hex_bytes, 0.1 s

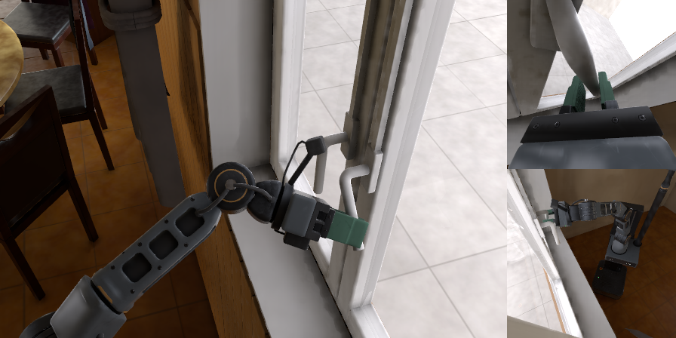R 142 606 483, 94 22 -24, -3 -68 -73, 25. Camera 2163, 0 70 71, 100 1 0

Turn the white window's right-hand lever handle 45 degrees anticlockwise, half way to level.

7F980A8087FE7FE801B44
